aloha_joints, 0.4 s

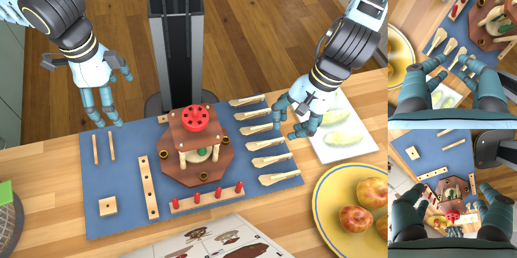R joints 91 40 -74 92 -84 98 62, 509 -138 243, 3 17 -98, -99 14 0, 99, tips 19 -58 131, 19 58 131, -19 58 131, -19 -58 131. L joints 95 53 -94 88 -79 75 -98, 556 232 164, 13 -26 -96, -68 -73 10, 20, tips 19 18 131, 19 -18 131, -19 -17 131, -19 18 131. Torso joints 784. Base. Camera 886 -4 738, -51 4 -86, 8 100 0
[1.652, 0.927, -1.637, 1.534, -1.381, 1.308, -1.716, 0.18, 0.019, 0.018, 0.131, 0.019, -0.018, 0.131, -0.019, -0.017, 0.131, -0.019, 0.018, 0.131, 1.583, 0.692, -1.283, 1.601, -1.469, 1.706, 1.074, 0.89, 0.019, -0.058, 0.131, 0.019, 0.058, 0.131, -0.019, 0.058, 0.131, -0.019, -0.058, 0.131, 0.784, 0.000, 0.000, 0.000]

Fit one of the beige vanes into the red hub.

[1.555, 0.861, -1.606, 1.312, -1.278, 1.247, -2.246, 0.18, 0.019, 0.018, 0.131, 0.019, -0.018, 0.131, -0.019, -0.018, 0.131, -0.019, 0.018, 0.131, 1.581, 0.693, -1.284, 1.602, -1.470, 1.704, 1.074, 0.89, 0.019, -0.058, 0.131, 0.019, 0.057, 0.131, -0.019, 0.057, 0.131, -0.019, -0.058, 0.131, 0.785, 0.000, 0.000, 0.000]
